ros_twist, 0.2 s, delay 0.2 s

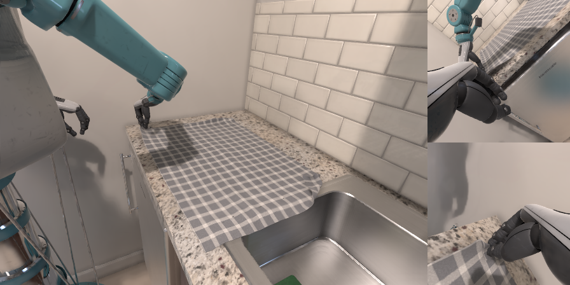R 511 -96 945, 2 6 -100, 33 94 7, 0, tips 15 37 125, 22 50 125, 6 51 127. L 308 31 976, 12 -13 -98, -66 73 -18, 10, tips 15 -34 124, 21 -59 125, 4 -60 125. Camera -243 -619 1324, 85 25 -46, 30 -95 5

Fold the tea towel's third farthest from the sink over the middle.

right_twist: {linear: {x: 0.012, y: 0.049, z: -0.008}, angular: {x: 0.20, y: -0.06, z: -0.12}}
right_gripper: {position: 0.000}
right_thumb: {thumb_x: 0.000, thumb_y: 0.000, thumb_z: 0.000}
right_index: {index_x: 0.000, index_y: 0.000, index_z: 0.000}
right_middle: {middle_x: 0.000, middle_y: 0.000, middle_z: 0.000}
left_twist: {linear: {x: 0.000, y: 0.000, z: 0.000}, angular: {x: 0.00, y: 0.00, z: 0.00}}
left_gripper: {position: 0.010}
left_thumb: {thumb_x: 0.000, thumb_y: 0.000, thumb_z: 0.000}
left_index: {index_x: 0.000, index_y: 0.000, index_z: 0.000}
left_middle: {middle_x: 0.000, middle_y: 0.000, middle_z: 0.000}
